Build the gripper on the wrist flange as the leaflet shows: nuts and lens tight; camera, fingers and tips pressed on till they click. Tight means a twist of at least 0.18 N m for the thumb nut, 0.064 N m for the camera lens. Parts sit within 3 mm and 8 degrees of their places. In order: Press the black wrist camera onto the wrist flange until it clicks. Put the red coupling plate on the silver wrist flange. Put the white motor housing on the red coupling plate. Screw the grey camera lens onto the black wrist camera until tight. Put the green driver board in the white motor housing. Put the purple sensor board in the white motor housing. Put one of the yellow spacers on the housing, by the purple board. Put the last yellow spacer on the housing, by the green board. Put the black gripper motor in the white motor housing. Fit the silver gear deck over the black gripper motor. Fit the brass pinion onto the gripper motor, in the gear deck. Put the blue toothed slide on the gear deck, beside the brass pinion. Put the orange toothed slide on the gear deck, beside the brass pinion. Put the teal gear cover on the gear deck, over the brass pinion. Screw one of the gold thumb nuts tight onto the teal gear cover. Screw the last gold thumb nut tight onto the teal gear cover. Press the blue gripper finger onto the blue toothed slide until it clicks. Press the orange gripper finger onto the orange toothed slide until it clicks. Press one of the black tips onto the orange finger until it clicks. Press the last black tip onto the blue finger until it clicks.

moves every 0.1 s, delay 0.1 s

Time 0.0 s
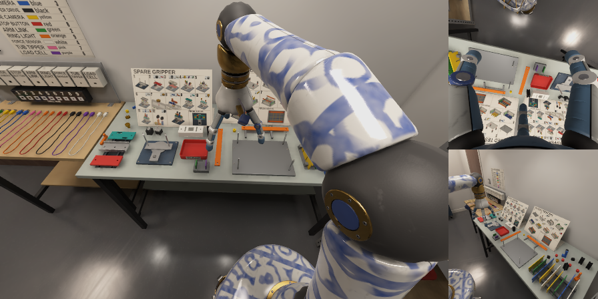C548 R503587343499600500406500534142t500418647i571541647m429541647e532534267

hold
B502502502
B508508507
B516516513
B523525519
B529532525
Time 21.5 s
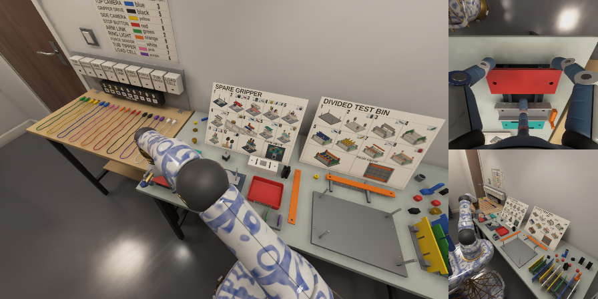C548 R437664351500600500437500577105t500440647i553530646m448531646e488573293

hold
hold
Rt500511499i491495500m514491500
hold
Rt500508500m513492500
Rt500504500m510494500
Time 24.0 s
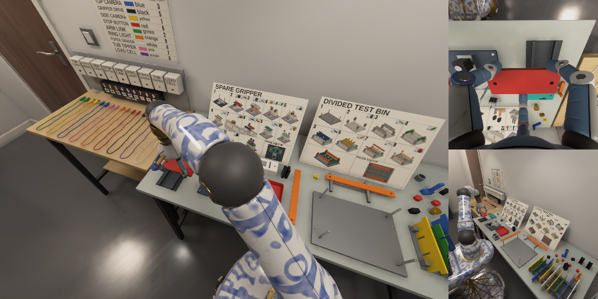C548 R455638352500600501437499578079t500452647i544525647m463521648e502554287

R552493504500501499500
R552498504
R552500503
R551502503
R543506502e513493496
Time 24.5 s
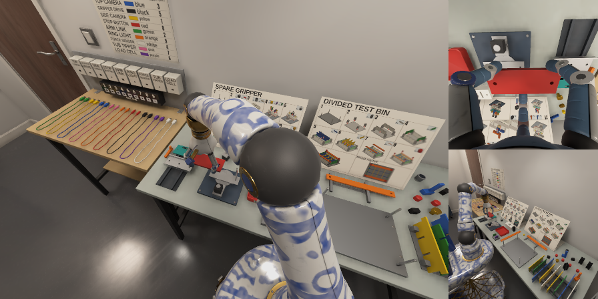C548 R483634354500600501438499578079t500452647i544525647m463521648e516544283

R533510502
R517507501
R506502500
hold
hold
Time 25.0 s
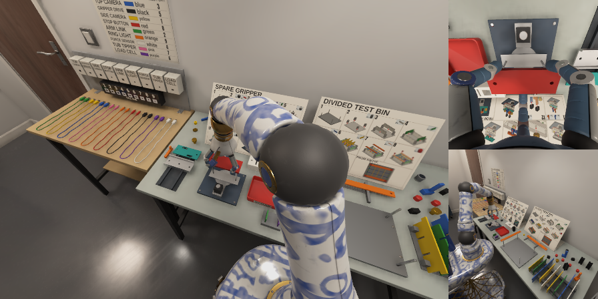C548 R497638354500600501438499578079t500451647i544525647m463521648e520542282

hold
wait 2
R499501500
R499503500
R499505500
R500504500
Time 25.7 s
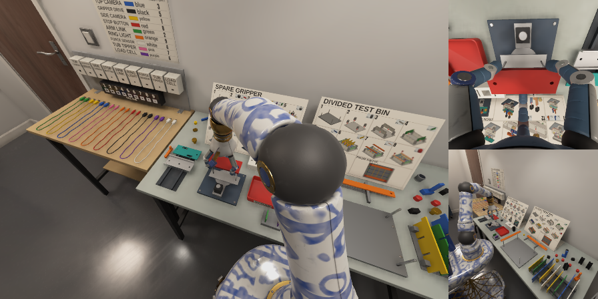C548 R497639354501600501438500578079t500451647i544525647m463521648e520543282

R500503500
hold
R500501500t500500499i499501500m507496498
Rm510494497
Rt500500499i498501500m512493497
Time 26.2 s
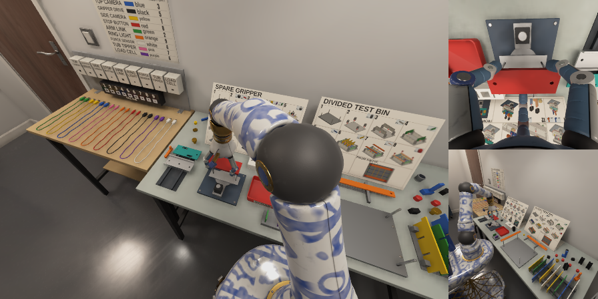C548 R497640354501600501438500579080t500450646i545525647m463521647e519543283

Rt500502500i496502500m515492497
Rt500503500i494503499m515492496
Rt500505501i492505499
hold
R500502500
R500504500
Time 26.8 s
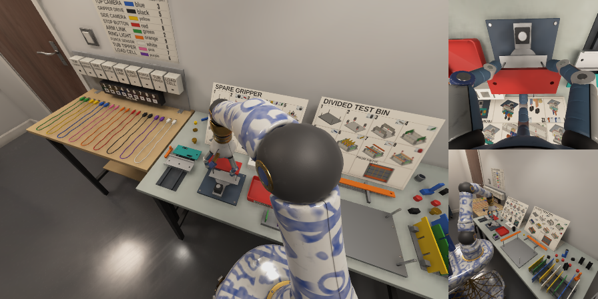C548 R497640354501600501438500579079t500451647i545525646m464521647e519543283

R500506500
R500505500
R500503500
hold
hold
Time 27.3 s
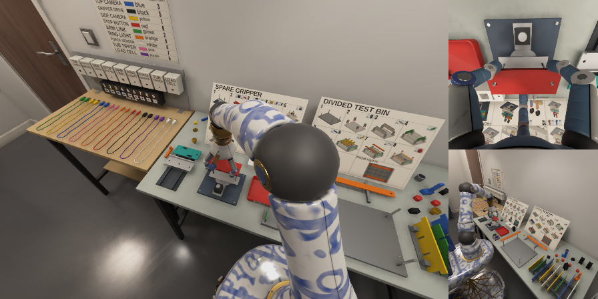C548 R497642354501600501438500579079t500451647i545526646m464521647e519544284

R501501500
R502501500
R500500501
R498500502
R500500501
R502500500t500501499i499500501m505497500
R500500500i498500501m508495499
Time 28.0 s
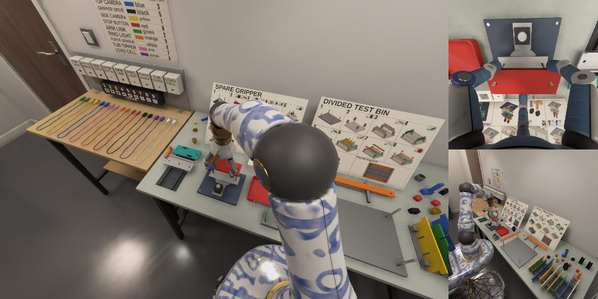C548 R497642355501600501438500578079t500451647i545525646m464521647e519544284

R498500501t500502498i496499502m511493499
R500500500t500503498i495500501m513492497
R502500498t500505499i493501501m515492497
R500500498t500506500i492503499
R497500500
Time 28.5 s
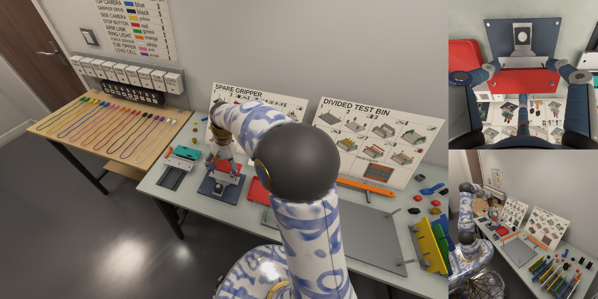C548 R497643354501600501438499579079t500450645i545524648m464521647e519544284

R498500501
R501499501
hold
hold
hold
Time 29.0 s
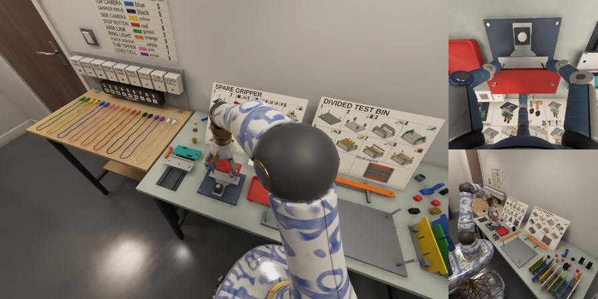C548 R497643354501600501438500579079t500451646i545525647m464521648e519544284

R500511500
R500521500
R500526501
R500526500
R500525500
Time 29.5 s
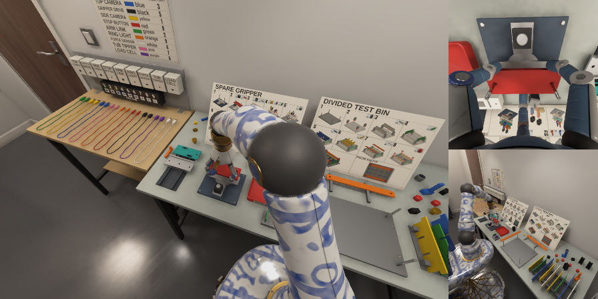C548 R497651355501600501438500579079t500451646i545525647m464521648e518546287

R500523500
R500517500
R500510500
R500504500
hold
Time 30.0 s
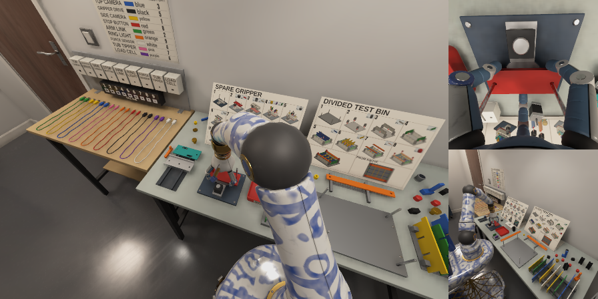C548 R497661354501600501438500579079t500451646i545525647m464521647e516549291

hold
R500501500t500500501i499500500m502499500
Rt500499500i500500501m501500500
Ri501501500m499500500
Rt500499500i501502500m499501500
Rt500498500i502502500m499501500
Rt500497500i503502500m498501500
Rt500491500i508505500m490506500
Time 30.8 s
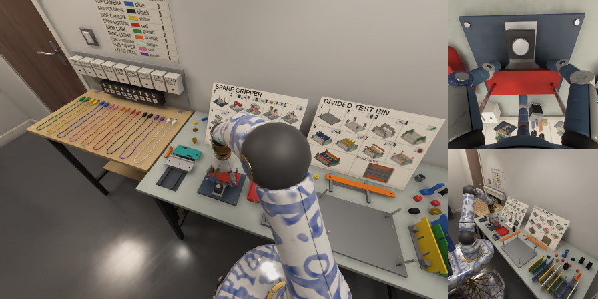C548 R497661354501600501438500579083t500449646i546525647m461522648e515549291

Ri506505499m489506499
Rt500497500i502502499
Rt500501500i498500499
R500498500i497499500
R500494500i498499500
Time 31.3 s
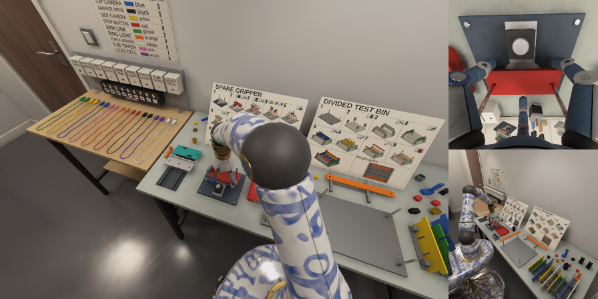C548 R497661354501600501438500579100t500442646i551529646m451528647e515549291

R500490500
R500487500
R500489500
hold
hold
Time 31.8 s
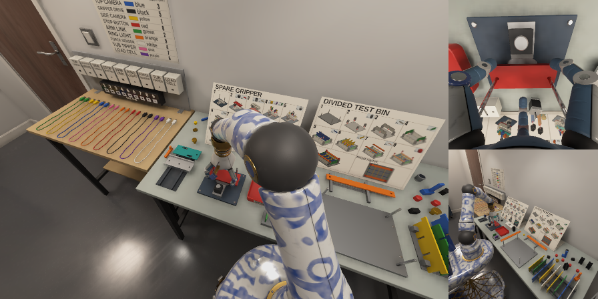C548 R497656354501600501438499579099t500443646i550529646m450529647e517548289

hold
hold
R501483500t500502500i497498500m502499500
R501466500t500508500i495497500m504498500
R502456500500503500500t500504500m504498500
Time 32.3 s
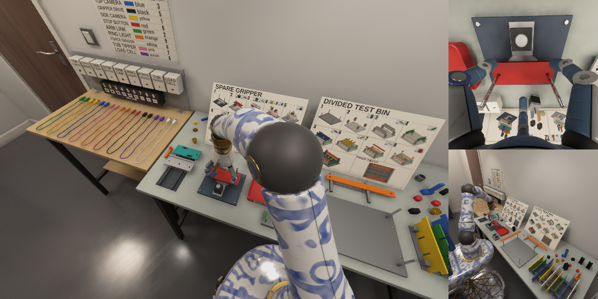C548 R497651354501600501438499579096t500444646i548528646m451528647e517547288

R505454503500505500500t500502500i495497500m504498500
R518463510500508500500t500501500i496498500m504498500e506494493
R532476518499510500500t500503500i497498500m504497500
R540488524499511500500i497498500m503498500
R543496526500512500500t500509500i488493499m511493499
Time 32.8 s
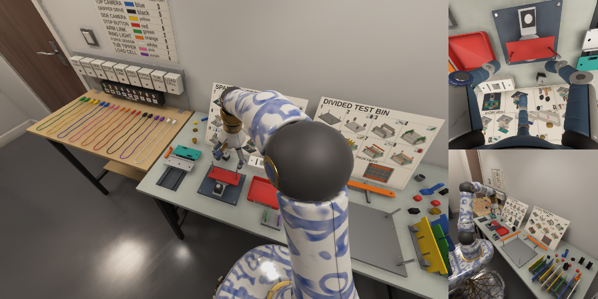C548 R507633360500600501449499586083t500450646i542524646m457525647e522542283

R544500526500512500500t500502500i497499500m503499500
R544502526500512500500i503502500m499501500
R542509525500512500500
R536519522500511500500
R522533514500510500500
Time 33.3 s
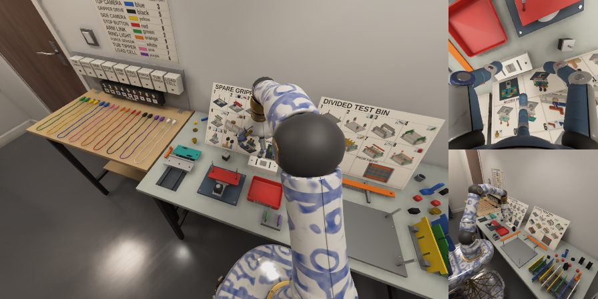C548 R530635374500600500470500595079t500452646i541524646m460523646e527548294

R509544506501509500500
R502544500501506500500
R500536499
R499520500
R499507500
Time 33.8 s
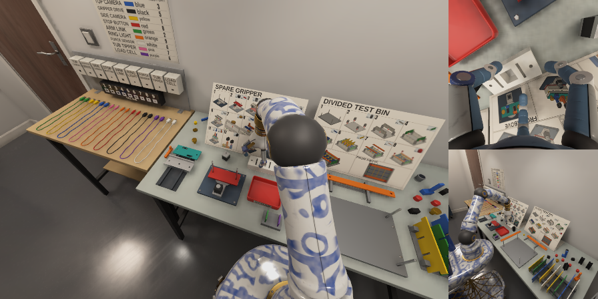C548 R534655376500600500481500598080t500452646i542524646m459524646e528555303

hold
hold
hold
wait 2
R500508498500502500500
R500516496
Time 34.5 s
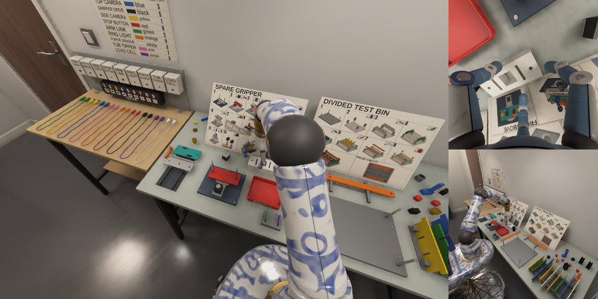C548 R534656376500600500481500598080t500452646i542524646m459524646e528556304

R500517497500501499500
R500512498
R500506499
hold
hold
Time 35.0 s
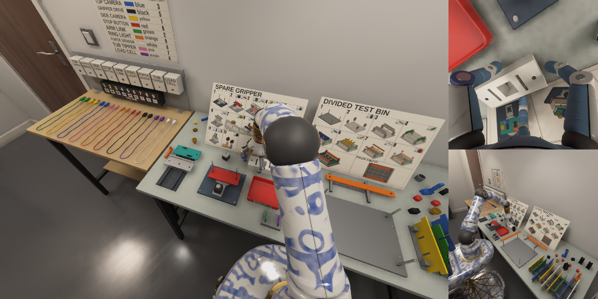C548 R534663375501600500483500598080t500452646i542524646m459524646e527558305

hold
hold
Rt500510500i491495500m508495500
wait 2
Rt500503500i497498500m504498500
Rt500504500i496498500m506497500
Rt500506500i495496500m508495499
Rt500508500i493495500m510494499
Rt500508500i492494500m511493498
Rt500509499i490494499m512492497
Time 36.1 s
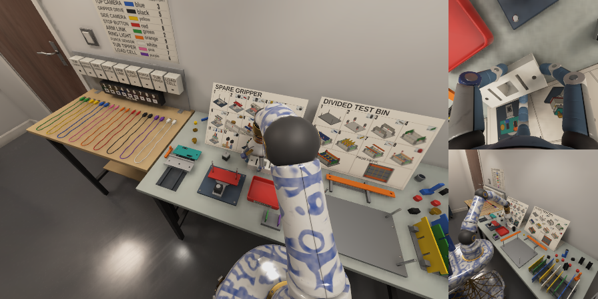C548 R534663375501600500483500598062t500462648i534520648m466520648e527558305

Rt500510497i490493497
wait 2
R499495500
R497488499
R491476496e494491489
R485466494
R480459492500501500500
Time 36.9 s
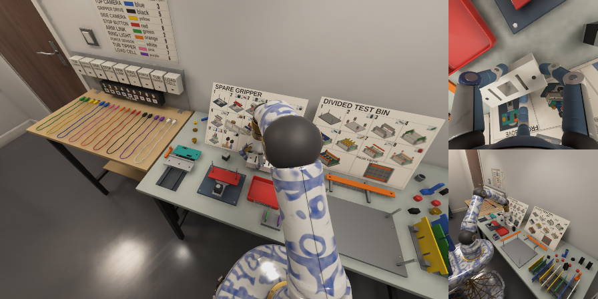C548 R531655374501600500483500598061t500462647i534519647m466520647e526555303

R477457491
R472458490
R467462488499501499500
R461471485
R457480484500500499500
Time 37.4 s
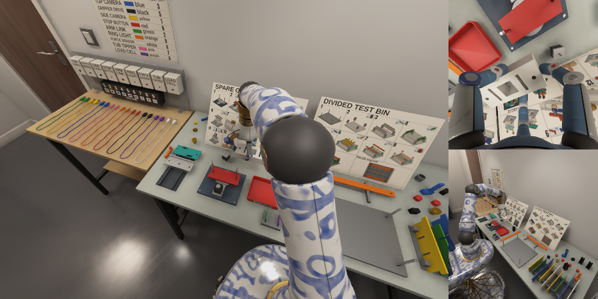C548 R516634369501600500484500599061t500462647i534519647m466520647e522547292

R454490483
R453498483500501500500
R460505485
R470510489
R483507494
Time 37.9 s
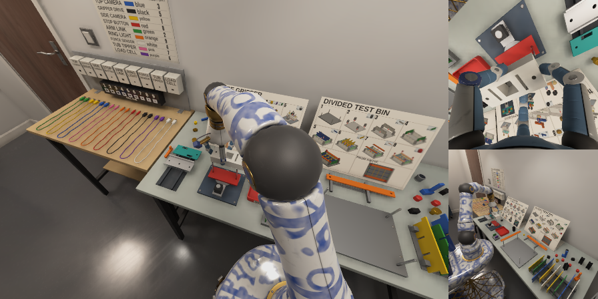C548 R493632360502600501485500599061t500462647i534519647m466520647e516546285

R494502498
hold
hold
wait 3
R501502500
R501504499
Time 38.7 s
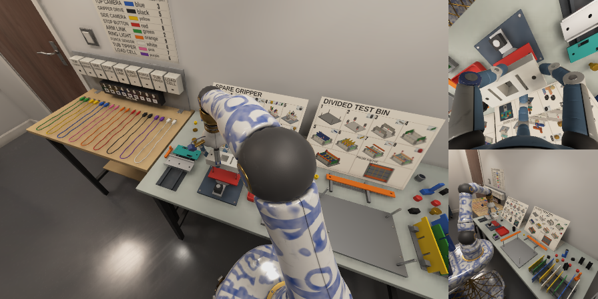C548 R490633359502600501485500599061t500462647i534519647m466520647e514546285

R501505499499499500500
R500504500
R500503500500500500500
R500501500
hold
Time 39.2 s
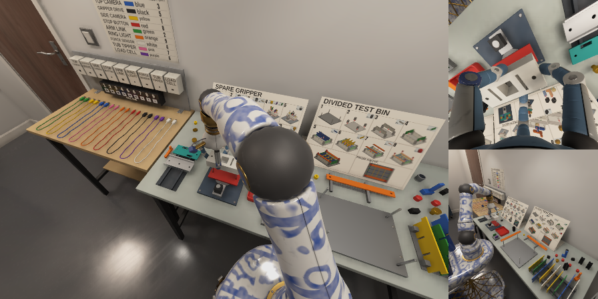C548 R490636359501600500484500599061t500462647i534519647m466520647e514547286

hold
hold
R500502500
R500505500
R500506500
R500505499
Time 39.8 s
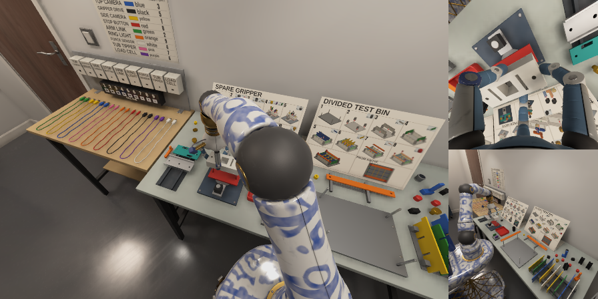C548 R490637359501600500484500599061t500462647i534519647m466520647e513547286

hold
hold
hold
R501509500e495502501
R501519500
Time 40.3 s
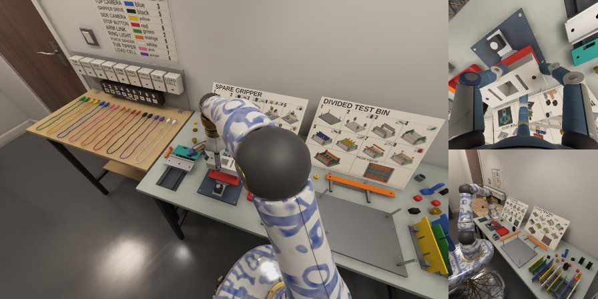C548 R490639359502600500484500599061t500462647i534519647m467520647e513547286

R500523500
R500523500
R500521500
R500519500
R500514500
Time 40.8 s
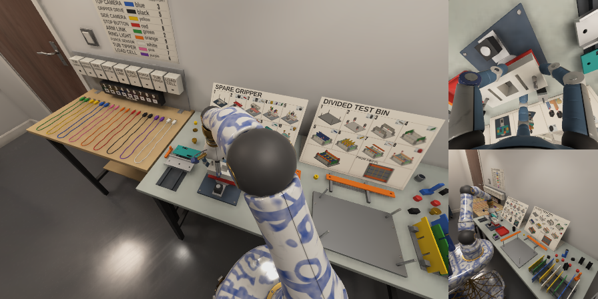C548 R490651359502600500485500599061t500462647i534519647m466520647e510551289

R500509500
R500504500
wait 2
Rt500501500i499500500m501499500
Rt500501500i500500501m500500501
Rt500499500i501500500m499500500
Rt500499500i501500500m499500500
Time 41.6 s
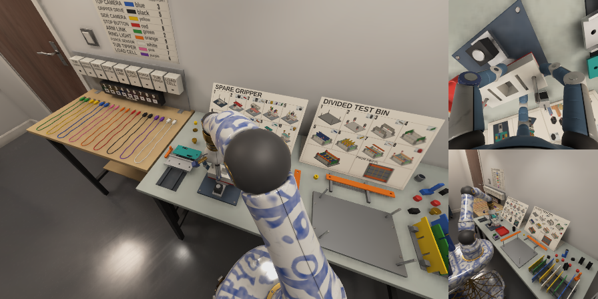C548 R490655359502600500485500599064t500461647i534519647m465521648e509552291

Rt500498500i502501500m498501500
Rt500497500m498501500
Rt500495499i504503499m496502499
Ri503502499m497501499
Rt500499499
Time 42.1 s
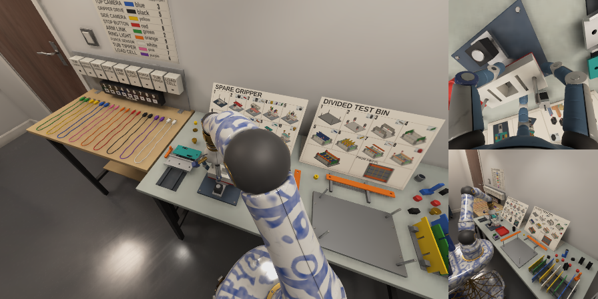C548 R490655359502600500485500599072t500456647i538521647m462522647e509552291

hold
R500497500
R500493500
R500487499
R500480499m501500500
R501472500
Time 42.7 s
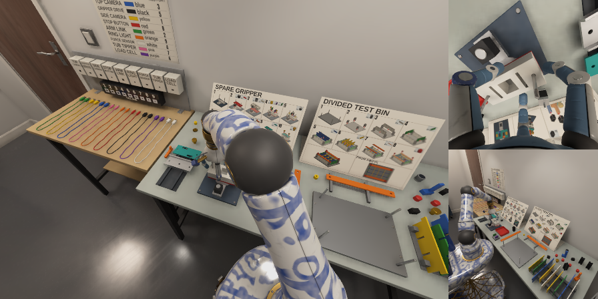C548 R490652359502600500485500599074t500456646i539522647m461523647e510551290

R501465500
R501464500
R500468500
R500479500
R500491500
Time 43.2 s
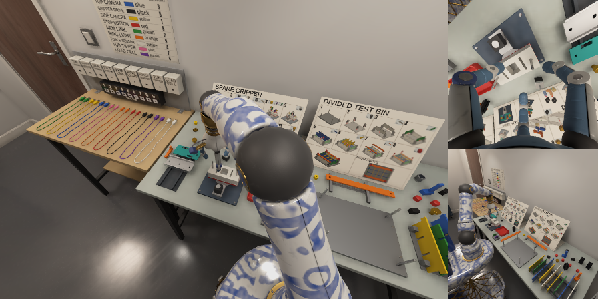C548 R490635359501600500484500599073t500456646i539522647m462523647e514546285

R500498500
hold
hold
B500498500
B501491500
B502481501
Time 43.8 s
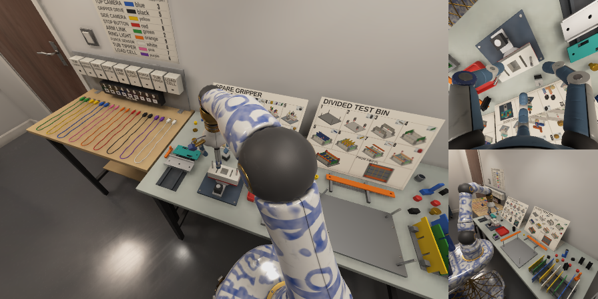C548 R490633359502600500484500599073t500456646i539522647m462523647e514546285

B502471501
B502462500
B503454500
B504447501
B504441501
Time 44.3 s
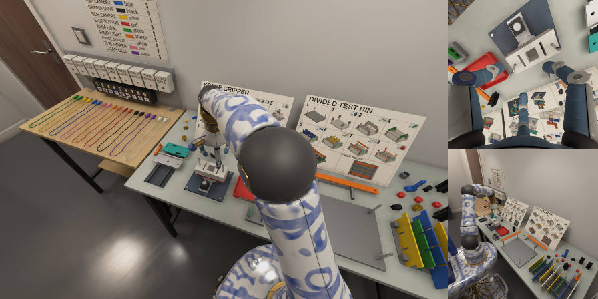C548 R490633359502600500484500599073t500456646i539522647m462523647e514546285

B504437501
B505435501
B505434501
B505434501
B504436501
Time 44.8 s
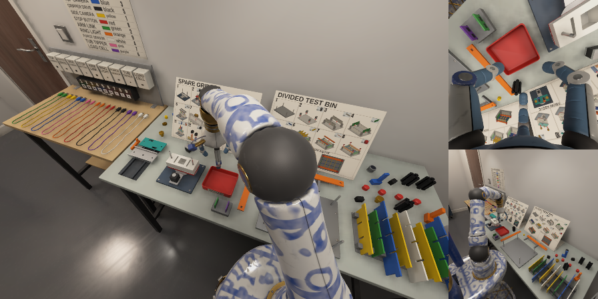C548 R490633359502600500484500599073t500456646i539522647m462523647e514546285

B504441501
B504447501
B503454501
B502462501
B502471501
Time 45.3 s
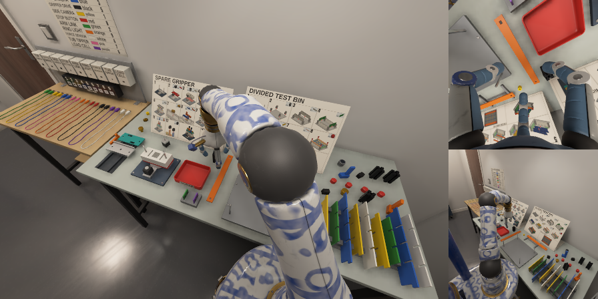C548 R490633359501600500484500599073t500456646i539522647m462523647e514546285

B502481500
B501491500
hold
hold
hold
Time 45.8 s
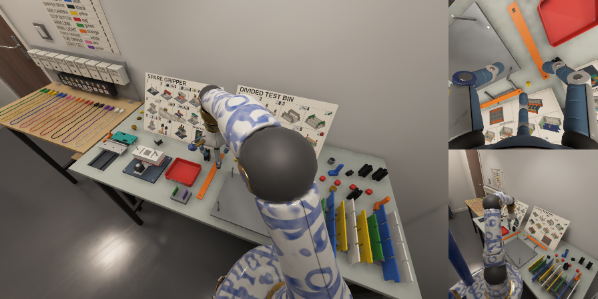C548 R490633359502600500484500599073t500456646i539522647m462523647e514546285

R501482500t500501501i498499500m501499500
R501465500t500507501i493497500m506496500
R508456500t500512500i489494500m510494500
R518458502t500512500i489494500m511494500
R533472506t500503499i497498499m504498499
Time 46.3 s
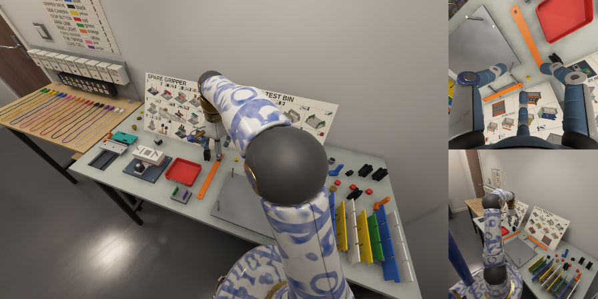C548 R492620359501600500484500599061t500462647i533519647m467520647e517544283

R547488508499499500500t500511497i487492496m514492495
R553496509499498500500t500504500i496498500m504497500
R554499508500498500500t500507498i491495497m509495497
R554500508500498499500t500498502i502501502m497501502
R554500509500498499500t500498501
